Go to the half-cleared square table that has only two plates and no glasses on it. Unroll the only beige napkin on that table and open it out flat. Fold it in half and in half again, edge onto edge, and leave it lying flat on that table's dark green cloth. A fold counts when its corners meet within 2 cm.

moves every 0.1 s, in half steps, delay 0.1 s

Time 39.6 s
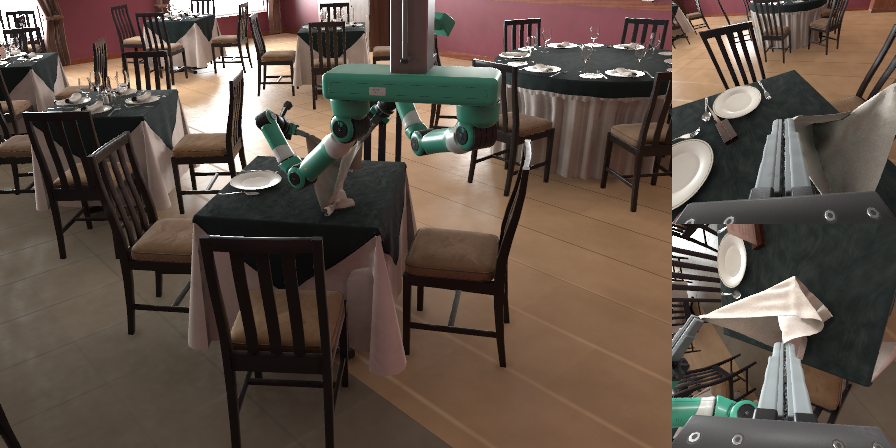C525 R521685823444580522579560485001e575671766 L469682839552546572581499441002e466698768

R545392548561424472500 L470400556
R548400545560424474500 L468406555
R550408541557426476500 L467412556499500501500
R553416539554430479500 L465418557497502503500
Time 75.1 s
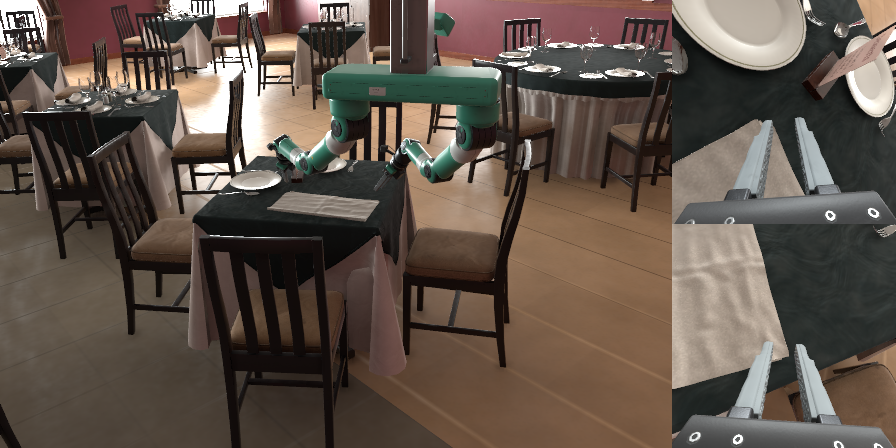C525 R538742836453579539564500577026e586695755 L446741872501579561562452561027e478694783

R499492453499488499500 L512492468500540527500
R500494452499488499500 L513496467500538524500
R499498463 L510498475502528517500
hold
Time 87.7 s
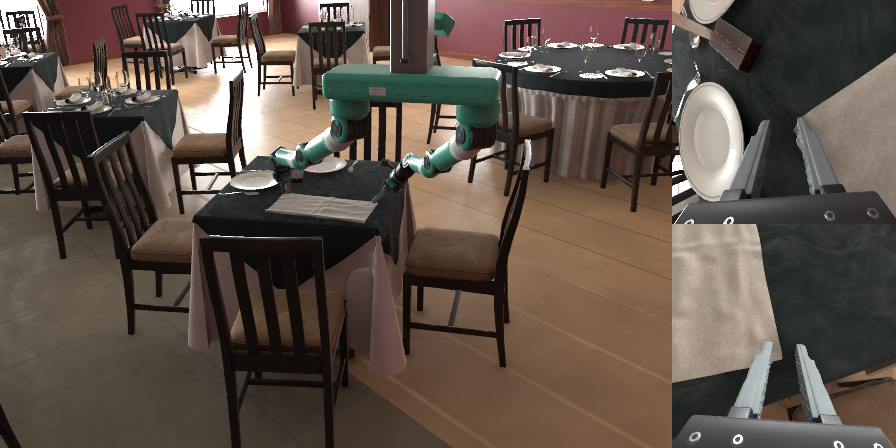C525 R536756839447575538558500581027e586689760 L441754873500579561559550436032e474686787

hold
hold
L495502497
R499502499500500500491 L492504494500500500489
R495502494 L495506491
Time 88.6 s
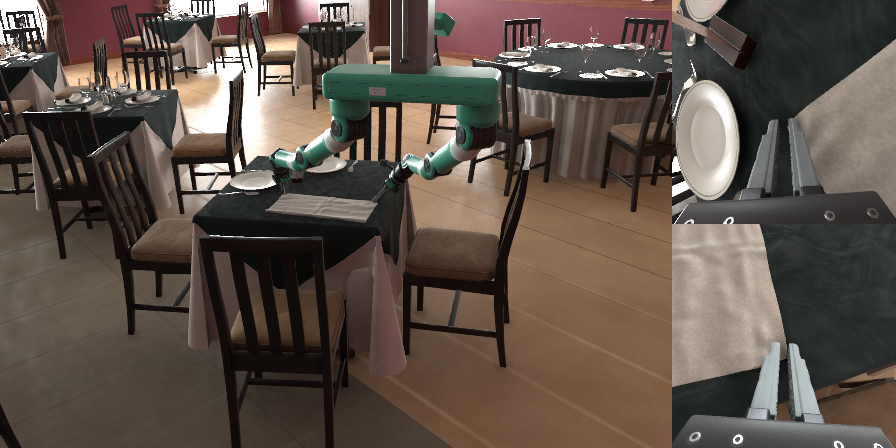C525 R535756837446575538558500581002e586691759 L441755871500579561558549436004e474688785

R496502493 L507506493500500500500
R498502494
hold
hold
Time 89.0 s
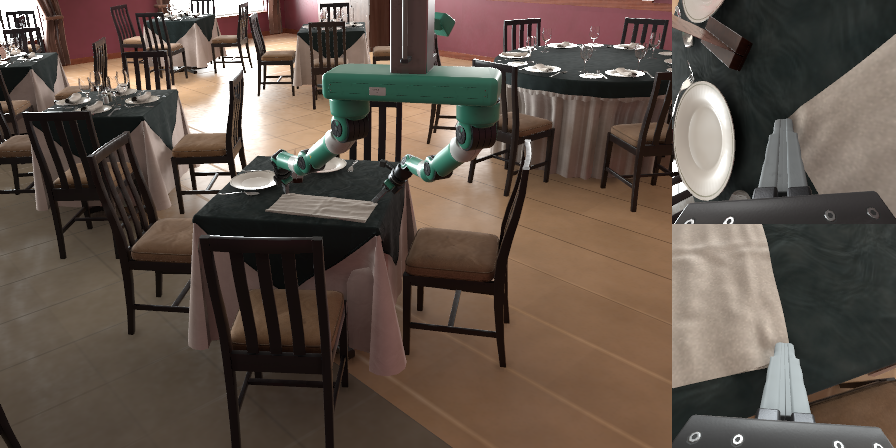C525 R534756836446575539559500581000e586693757 L442756870500579561558550436000e475692783

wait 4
L500502497
hold
hold
hold
R499488499500500500507 L501488499500494497514
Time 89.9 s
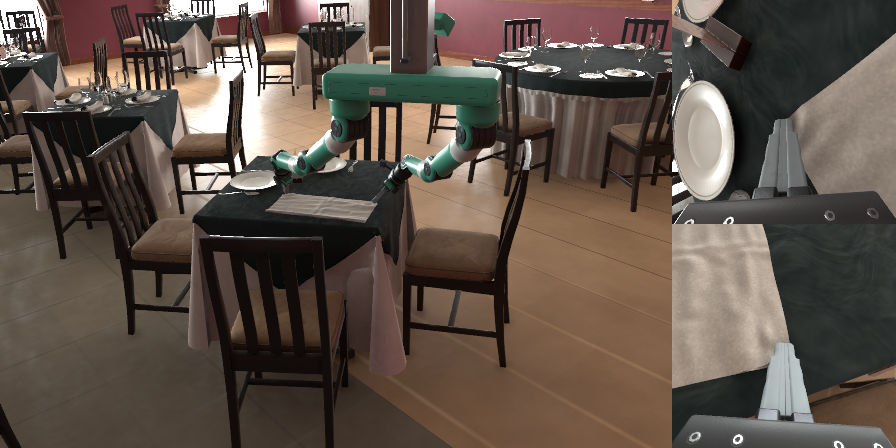C525 R534756836446575539559500581000e586693757 L442756870500579561558550436000e475692783

R500478500500500500514 L501476499500488492500
R500472503 L501474499500478484500
R501478504500500500521 L500478500500472479521
R501484507 L499486501500468473500
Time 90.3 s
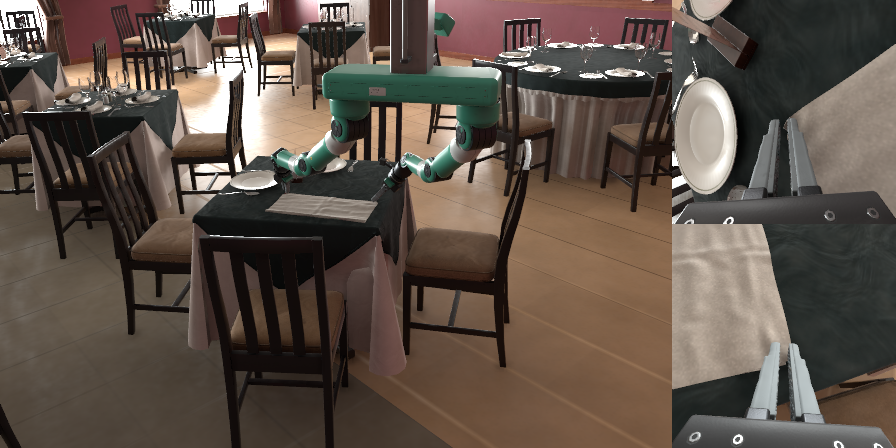C525 R534754836446575538559500581014e586694756 L442753869499579561564547439014e476693782

R501490504499500499509 L500490500500466473510
R502492506 L499492501502464472500
R501494504 L500494500501466475500
R501496504 L500496500500476482500
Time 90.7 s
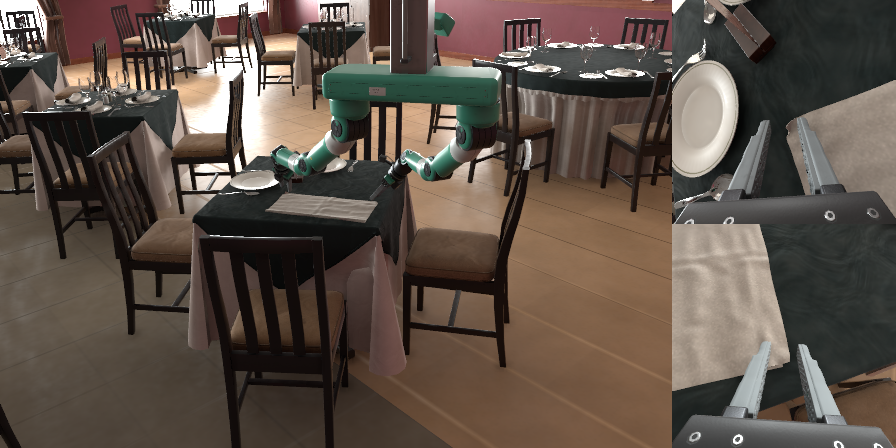C525 R534752837447575538559500581032e586693757 L442751870500579561581536453032e476693782

hold
hold
hold
hold
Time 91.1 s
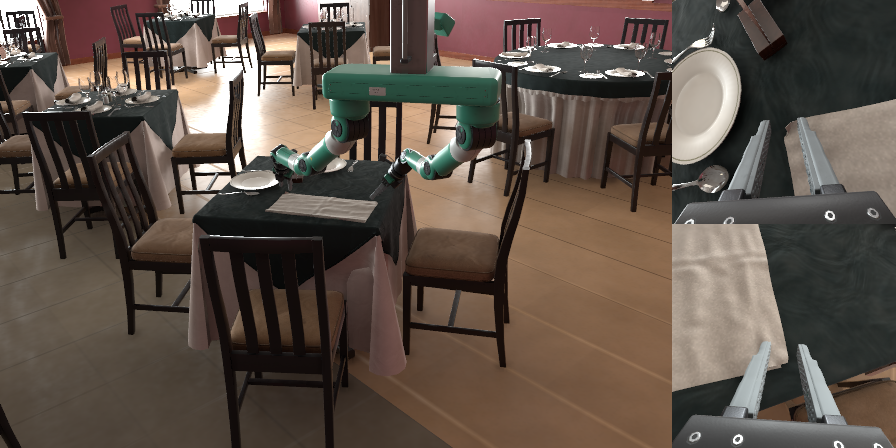C525 R534751837447576538559500581032e586692757 L442750870500579561588530462032e476693782

R498490464499494499500 L539484481496506493500
R497480430496486496503 L577466463494510487500
R499476399496480493500 L611456447491516484500
R498476392496478493500 L621458441488518484504
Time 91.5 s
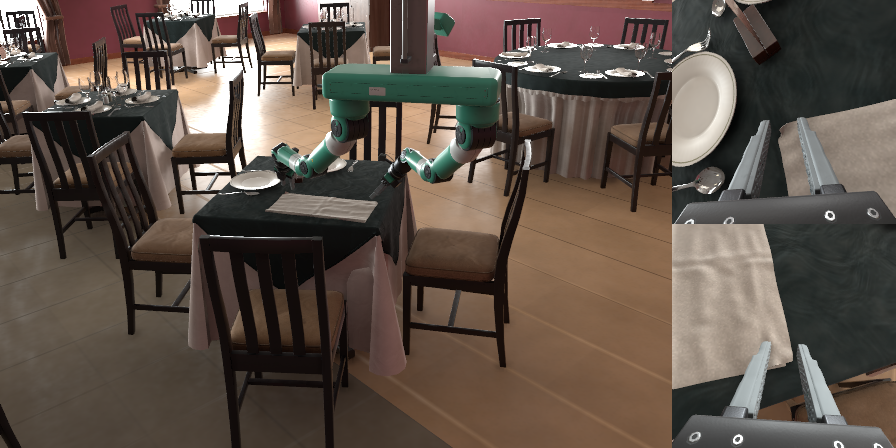C525 R534750834446576536556500583032e586697754 L447748868503580560588526460032e478697780

R493478396498478494496 L627464444488520484500
R487480404497478497500 L628468445488520487500
R484486413497478497500 L629478444489522488497
R481492421499478499500 L628486445491524490500
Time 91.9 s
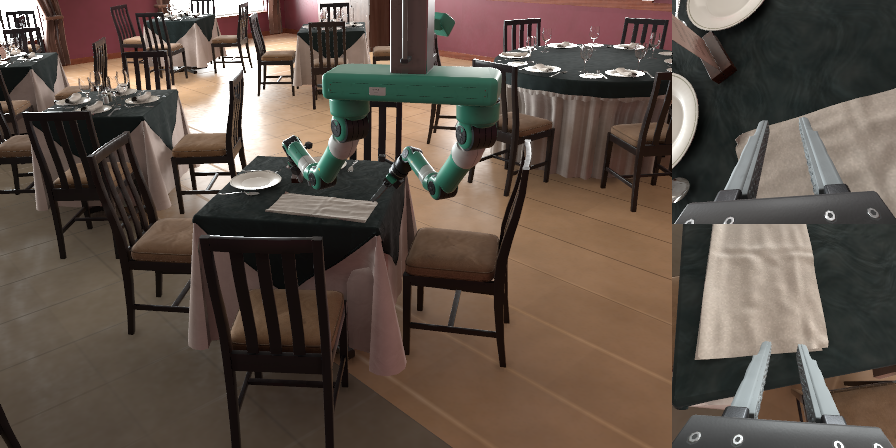C525 R533746817446579529546499589031e588706743 L467741858515583554585517450036e486705774

R477496432499478499500 L623494449494524490500
R475500442499478501500 L619500453495524491500
R476502449500480503500 L615504454496524493500
R477504453500482503500 L612508457498522494500
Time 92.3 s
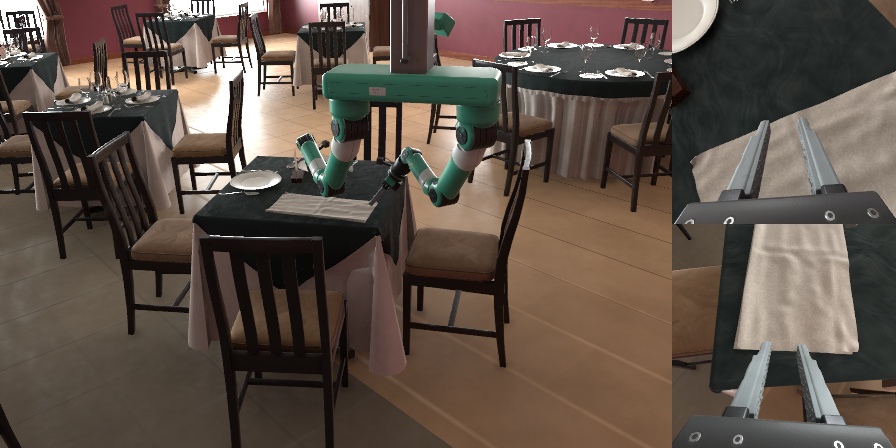C525 R530745805443579522535499594031e588710738 L487740850526584548579510439033e493711770

R476506455503482503500 L610512458498522494500
R474508456504480504500 L610516461498520494500
R475510460504480504500 L610520461498520494500
R477512462504480507500 L608524462498520494500
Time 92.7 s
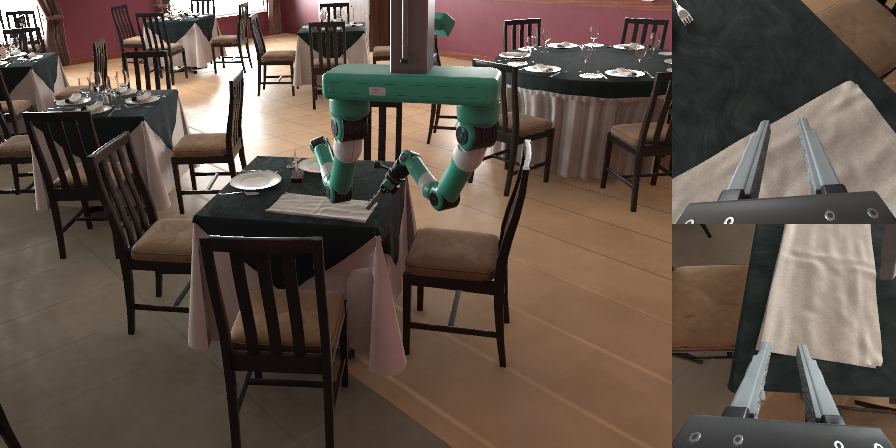C525 R526746797440578516525499597031e588712735 L506741843534584543571508430033e500715764

R477514465504482507500 L607528464499520496500
R476516467505482509500 L605532465499520496500
R476518470505482509500 L604536466500520497500
R477520475505484509500 L598538469502518496500
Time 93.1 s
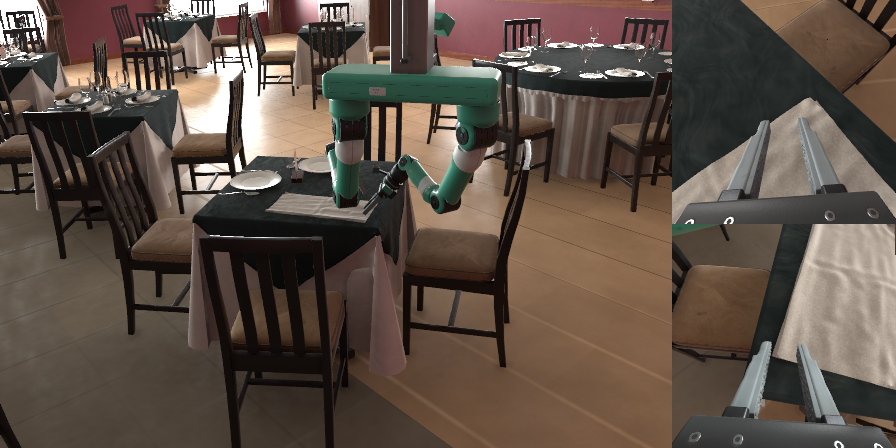C525 R522748791435575512514497599031e588713732 L524746837540583538563505423033e506717759

R485514484504488507500 L571528477
R492508491 L538514488500506497500
hold
hold
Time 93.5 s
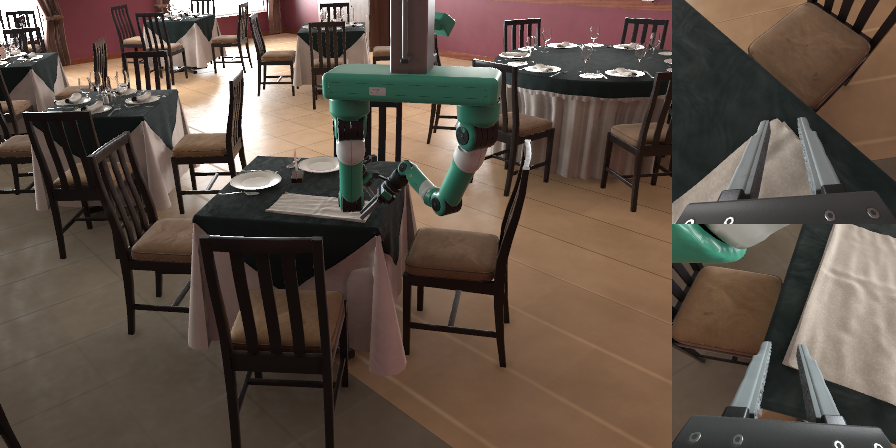C525 R519750788431572508507495600031e589714730 L537751832544582536557505418033e509719754

L500500500
hold
R501506501 L500506500
R503516503 L499516501
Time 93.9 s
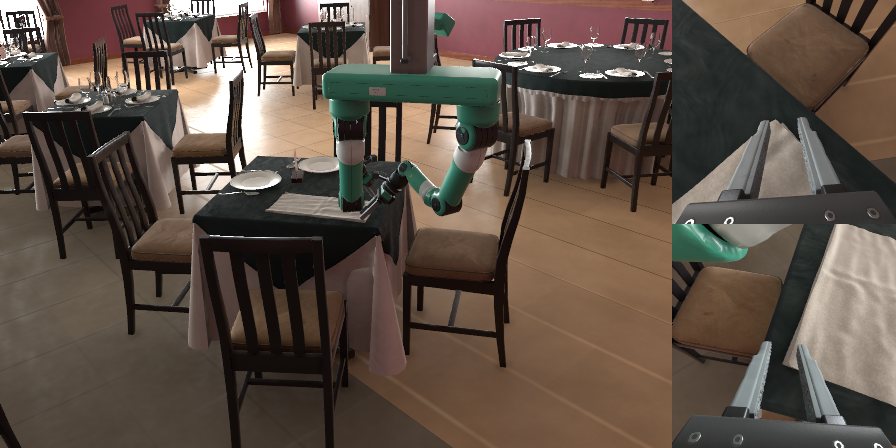C525 R519750788431572508507495600031e589714730 L537751832545582535557504418033e509719754

R505526506 L497526500
R507532507 L497530500
R505528506500502500500 L499528499
R504518504
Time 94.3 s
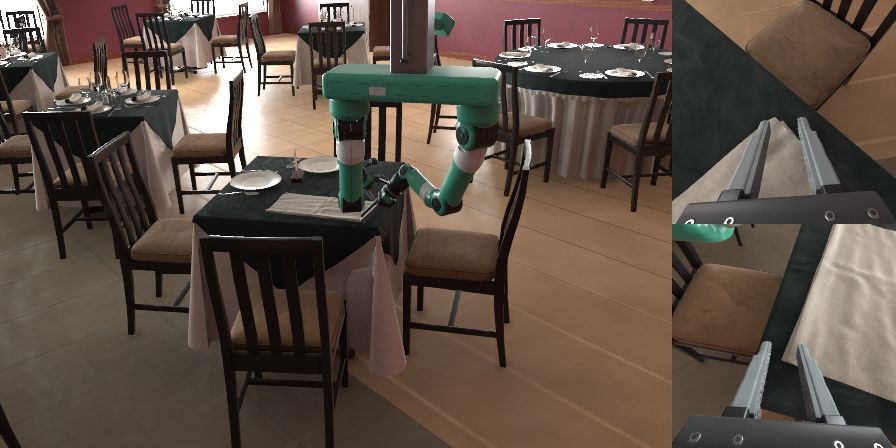C525 R519754788431572508507495600031e589714730 L537755832545582535557504418033e509719753

R501508501
hold
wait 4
L499498501
hold
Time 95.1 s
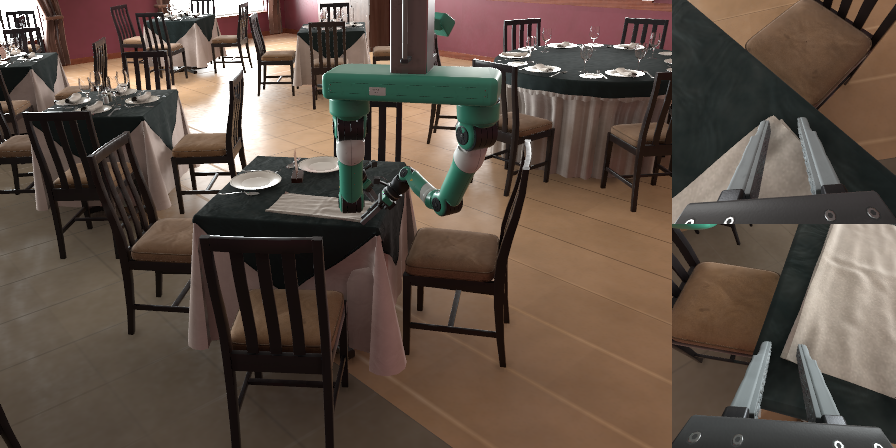C525 R520756789431572509507495600031e589714730 L537756832545582535557504418033e509719753

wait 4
R500502500 L500504500
R500504500
L500504500
L500504500
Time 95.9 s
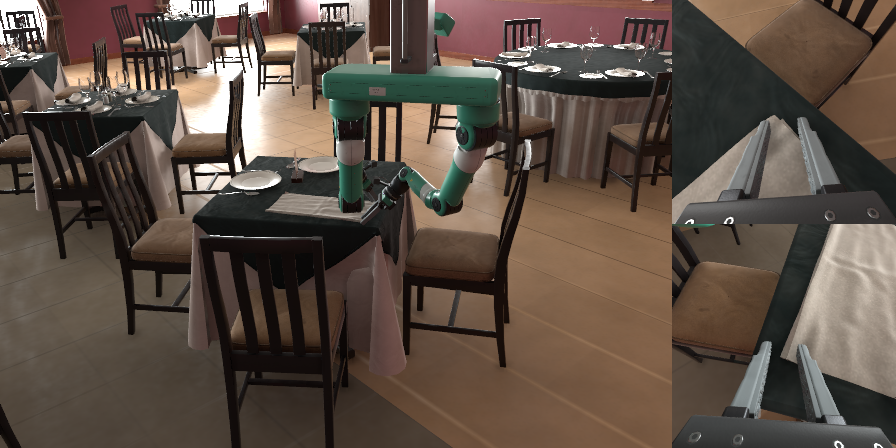C525 R520756789431572509507495600031e589714730 L536757833545582535557505418033e509719753

R500502500
L500504500
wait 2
R500504506499500499492 L496504504500500500492
R501504510499500499484 L494504508500500500483
R502502514 L491504511
